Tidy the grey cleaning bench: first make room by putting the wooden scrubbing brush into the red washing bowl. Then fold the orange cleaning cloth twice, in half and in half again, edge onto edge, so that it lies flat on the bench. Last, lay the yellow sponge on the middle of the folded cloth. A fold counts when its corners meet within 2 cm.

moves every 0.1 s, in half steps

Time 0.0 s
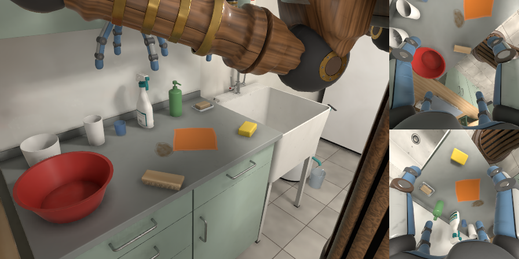C529 R536572550500600500423500436195t500390679i609500679m500609679r391500679e639516564 L455552456500600500576500565195t500610679i610500679m500390679r390500679e449496353

R504498498 L504498498i499500500r501500500
L505512497t500494500i494500500m500506500r506500500
L511534494500502500500t500488500i488500500m500512500r512500500
L516558492500506500500t500489500i488500500m500512500r512500500
L521580489500508500500t500491500i489500500m500511500r511500500
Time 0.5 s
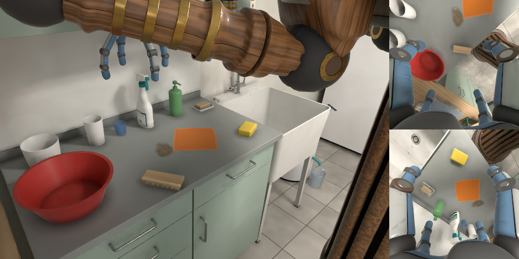C529 R536572550500600500423500436195t500390679i609500679m500609679r391500679e639516564 L457562455500600500578500562175t500598679i597500679m500403679r403500679e448501352

L522594486501508502500t500494500i489500500m500511500r511500500e489548492
L524598485501508502500t500495500i489500500m500511500r511500500e491548491
L526598484500508500500t500494500i489500500m500511500r511500500e490554494
L527598486502508499500t500493500i489500500m500511500r511500500e491558496
L525598487502508499500t500492500i489500500m500511500r511500500
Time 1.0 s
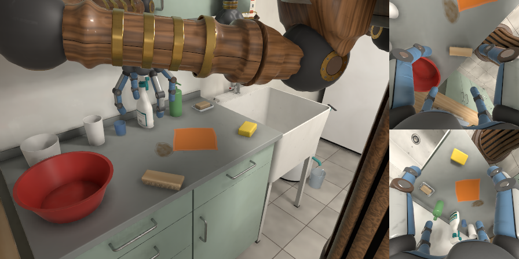C529 R536572550500600500423500436195t500390679i609500679m500609679r391500679e639516564 L463591451500600500583500556148t500587679i580500679m500419679r420500679e445515349

L524598485500508500500t500492500i495500500m500504500r504500500
L522598486500508500500t500491500i496500500m500504500r504500500e496556505
L521598489501508502500t500491500
L519592490501506502500t500497500i489500499m500511499r511500499
L519584490t500501500i499500500m500501500r501500500
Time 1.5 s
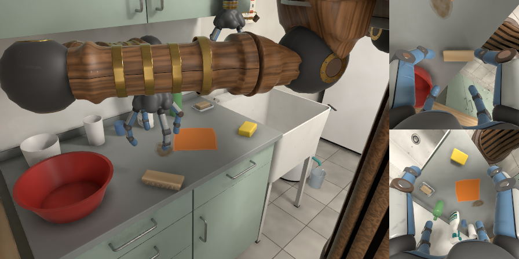C529 R536572550500600500423500436195t500390679i609500679m500609679r391500679e639516564 L468619448500600499586500550128t500577679i571500679m500429679r429500679e444531348

L518580491t500501500i500499500m500501500r500499500e500548504
L516580492t500497499i504500500m500496500r496500500e501546502
L516580492t500497500e502548504
L515580490t500498500e505554504
R503498501 L512568493i501500500r499500500e504544503
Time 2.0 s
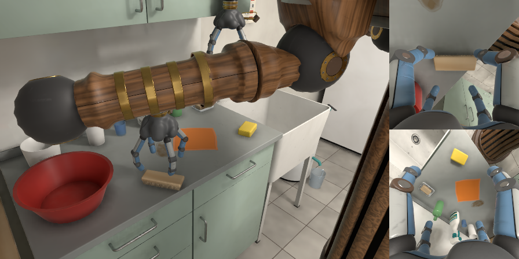C529 R536572550500600500423500436195t500390679i609500679m500609679r391500679e639516564 L471642446500600500586500550130t500575679i574500679m500426679r426500679e445545348

L509550495e503530505
L507530496
hold
hold
hold
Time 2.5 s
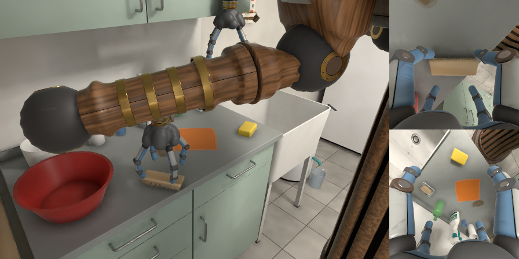C529 R536572550500600500423500436195t500390679i609500679m500609679r391500679e639516564 L472647446500600500586500550130t500575679i574500679m500426679r426500679e446550349

hold
hold
L504496498
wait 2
L502500499i499500500m500501500r501500500
L503514496t500494500i494500500m500506500r506500500
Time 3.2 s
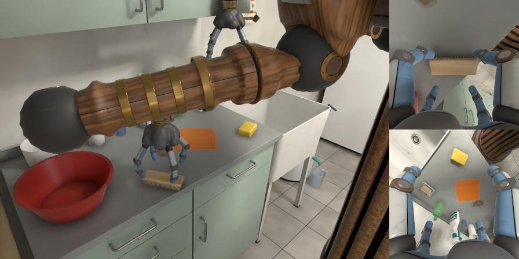C529 R536572550500600500423500436195t500390679i609500679m500609679r391500679e639516564 L472648445500600500586500550129t500575679i574500679m500426679r426500679e446550348

L502530495t500488500i488500500m500512500r512500500
L503536496t500488500i488500500m500512500r512500500
L503536496t500488500i488500500m500512500r512500500
L502532499t500488500i488500500m500512500r512500500e502518508
L502526499t500488500i488500500m500512500r512500500e500512509
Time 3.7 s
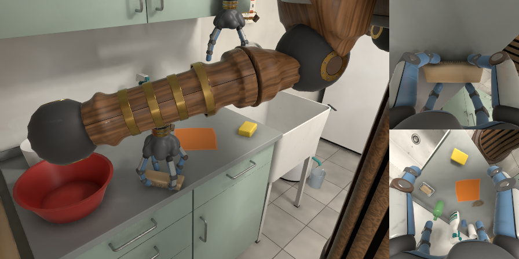C529 R536572550500600500423500436195t500390679i609500679m500609679r391500679e639516564 L472657445500600500586500550092t500555679i556500679m500444679r444500679e447556348

L504514498t500497499i496500499m500504499r504500499
Lt500490497i485500496m500515496r515500496
Lt500484494i477500492m500523492r523500492
Lt500478493i470500490m500530490r530500490
L503494501t500482494i476497492m503524492r524504492
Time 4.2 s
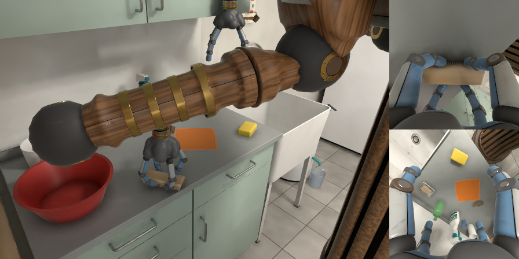C529 R536572550500600500423500436195t500390679i609500679m500609679r391500679e639516564 L472659445500600500586500550069t500546677i543506676m494457676r457492676e447556349

L500476500t500487496i483493495m507517495r517510495
L496454497t500492498i491488498m511509498r509515498
L494430497t500496499i497486499m512503499r503517499e493458495
L494410497t500498500i500487500m513499500r500514500e492446493
L486402496t500500499i502489500m511498500r498511500e493442488
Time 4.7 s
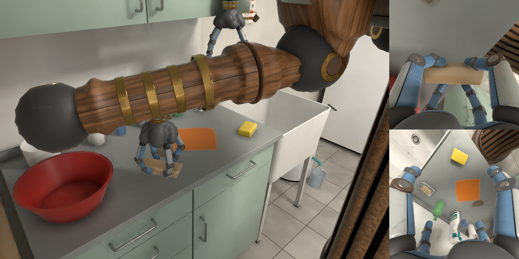C529 R536572550500600500423500436195t500390679i609500679m500609679r391500679e639516564 L470641444500600500586500550074t500547678i546503677m497454677r452497678e446548346

L477402492t499500500i502492500m508498500r500508500e497440486
L459412487m506501500e500442479
L440426484t500495499i494494498m505507498r508505498e504446473
L423448478t500490497i487494496m505513496r514506496e508466469
L412470474m505514496e509480470
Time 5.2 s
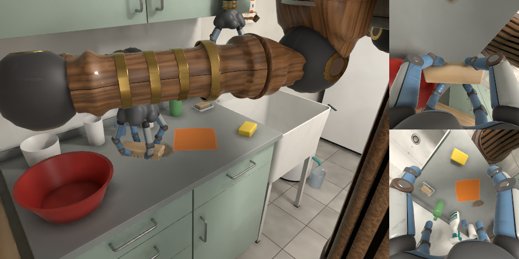C529 R536572550500600500423500436195t500390679i609500679m500609679r391500679e639516564 L454622440500600500586500550077t500548678i548501677m499452678r452499678e447533338

L406486473e507486478
L404496472t500492498i489494497m505512497r512506496e507494483
L404498472i490493497m505511497r511507496e503500489
L405498474t500493498m506510497e502502495
L406498473i491493497r510507497e500502500
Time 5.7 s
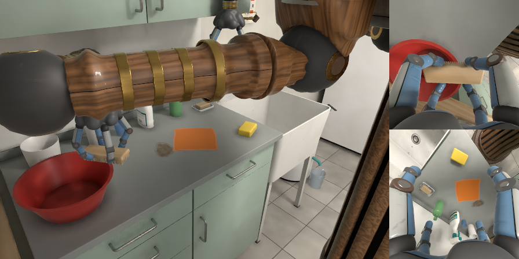C529 R536572550500600500423500436195t500390679i609500679m500609679r391500679e639516564 L426621432501600500586499550077t500548678i548501677m499452678r452499678e450531332

L409500473e498502505
L417508476m506509497e496508509
Re494508501 L428520479r510508497e494518514
L436528482i491492497e492524520
L444534484e495524516
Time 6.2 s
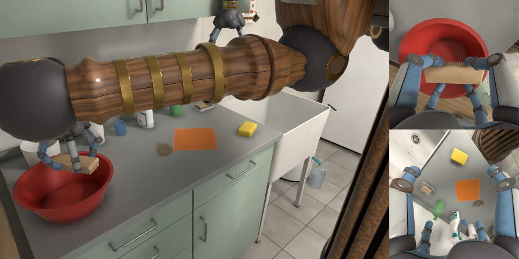C529 R536572550500600500423500436195t500390679i609500679m500609679r391500679e639517564 L404627426501600500586499550077t500548678i548501677m499452678r452499678e449534333

L459534487e495524516
L473522492e496516514
L489510497
L499500498
hold
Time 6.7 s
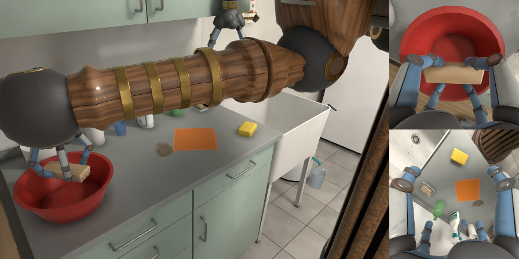C529 R536572550500600500423500436195t500390679i609500679m500609679r391500679e639517564 L398632424500600500586500550077t500548678i548501677m499451678r452499678e449538335

hold
Lm507510497
hold
L503506501
L502524499
L502544499
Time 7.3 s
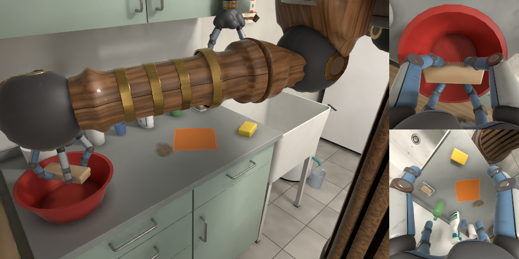C529 R536572550500600500423500436195t500390679i609500679m500609679r391500679e639517564 L398635424500600500586500550077t500548678i548501677m499452678r452499678e449540335

L501558497e499534514
L501558497e498532517
L501550497e500534513
L501542497e500532513
L502536499e499524514
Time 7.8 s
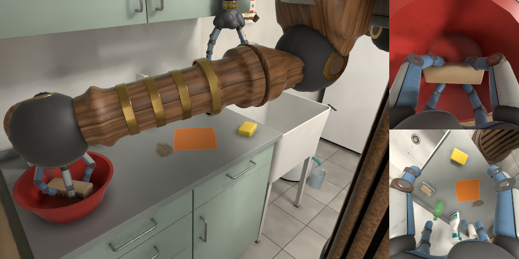C529 R536572550500600500424500436195t500390679i609500679m500609679r391500679e639517564 L397650423500600500586500550077t500548678i548501677m499452678r452499678e449549337

L504534500e499520514
L504530498e499520514
L502518499m508510497
L504508500
L504502500i491492498r511509497
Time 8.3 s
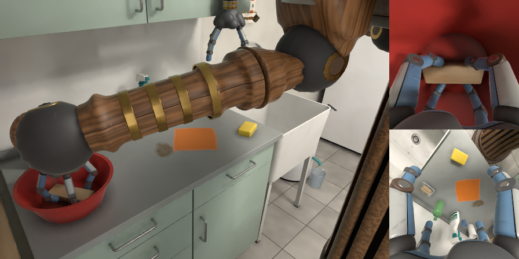C529 R536572550500600500423500436195t500390679i609500679m500609679r391500679e639517564 L397657423499600500586501550077t500549678i548501677m499452677r451499678e449552338

hold
hold
L502498499500500500500i490491498r512509496
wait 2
L504498500
Rt500504500i496500500m500496500r504500500 Lt500495499i494496499m504506499r507504498
Rt500510500i490500500m500490500r510500500 Lt500499500i499499500m501501500r501501500
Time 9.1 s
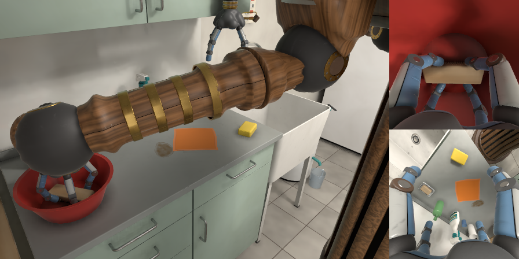C529 R536572550500600500423500436195t500391679i608500679m500608679r392500679e639517564 L397657424498600500586501550077t500549678i548501678m499452677r451499678e449552338

Rt500511500i489500500m500489500r511500500 Lt500501500i501500500m500499500r499500500
Rt500509500i489500500m500489500r511500500 Lt500502500i502500500m501499500r499501500
Rt500507500i489500500m500489500r511500500 Lt500502500i502499500m501498500r498501500
Rt500505500i489500500m500489500r511500500 Lt500503500i503499500m501497500r497501500
Rt500506500i489500500m500489500r511500500 Lt500508500i509499500m501491500r491501500
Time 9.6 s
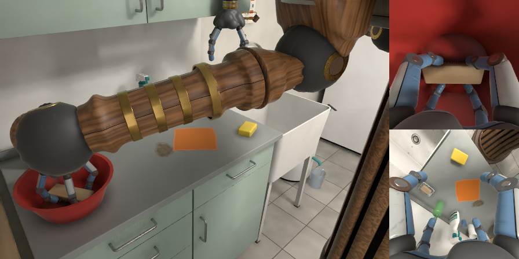C529 R536572550500600500423500436164t500406679i590500679m500590679r410500679e639517564 L397657423499600500586501550083t500552679i551501678m498449678r448499678e449552338

Rt500506500i489500500m500489500r511500500 Lt500508500i509499501m501491501r491501500
Rt500508500i489500500m500489500r511500500 Lm501494501r494501500
Rt500508500i489500500m500489500r511500500
Rt500509500i489500500m500489500r511500500
Rt500509500i489500500m500489500r511500500 Lm500499500
